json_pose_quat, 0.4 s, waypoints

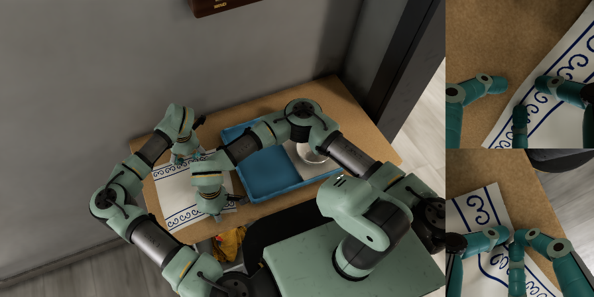R 341 174 14, -3 0 -100, -50 87 2, 7, tips 0 -22 145, 6 -2 146, -6 -1 146. L 571 192 15, 16 0 -99, -49 -87 -8, 34, tips 0 27 144, 21 -11 143, -21 -12 143. Base. Camera -74 246 1006, 53 -15 -84, -34 -94 -5
{"right": {"position": [0.341, 0.174, 0.014], "rotation": [0.014, 0.258, -0.966, -0.005], "gripper": 0.007, "thumb": [0.000, -0.022, 0.145], "index": [0.006, -0.002, 0.146], "middle": [-0.006, -0.001, 0.146]}, "left": {"position": [0.571, 0.192, 0.015], "rotation": [0.022, -0.963, 0.258, -0.078], "gripper": 0.034, "thumb": [0.000, 0.027, 0.144], "index": [0.021, -0.011, 0.143], "middle": [-0.021, -0.012, 0.143]}, "base": [0.000, 0.000, 0.000]}

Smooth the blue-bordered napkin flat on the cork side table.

{"right": {"position": [0.341, 0.174, 0.011], "rotation": [0.015, 0.259, -0.966, -0.005], "gripper": 0.004, "thumb": [0.000, -0.023, 0.146], "index": [0.002, 0.001, 0.146], "middle": [-0.003, 0.001, 0.146]}, "left": {"position": [0.568, 0.192, 0.013], "rotation": [0.021, -0.963, 0.259, -0.077], "gripper": 0.042, "thumb": [0.000, 0.051, 0.148], "index": [0.009, -0.006, 0.139], "middle": [-0.009, -0.005, 0.139]}}
